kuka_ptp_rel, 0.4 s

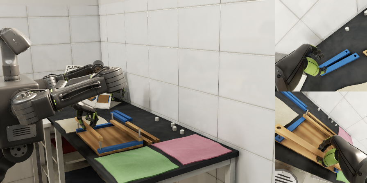R joints 106 17 -97 139 -114 98 -56, 323 -20 89, 2 1 -100, 100 -4 2, 16, tips 14 31 124, 23 62 125, 7 63 125, -10 43 56, -22 42 51. L joints 78 45 -61 80 59 -77 30, 628 290 119, 0 0 -100, -100 0 0, 31, tips 15 -24 124, 24 -70 126, 7 -70 125, -10 -40 66, -22 -39 59. Torso joints 306. Base. Camera -142 -1356 549, 47 86 -21, 87 -49 -3

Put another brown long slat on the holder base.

R: PTP_REL {A1 -0.80, A2 -0.08, A3 -1.19, A4 -0.05, A5 -1.52, A6 -0.29, A7 0.28}
R: GRIP(1.7)
L: GRIP(31.0)
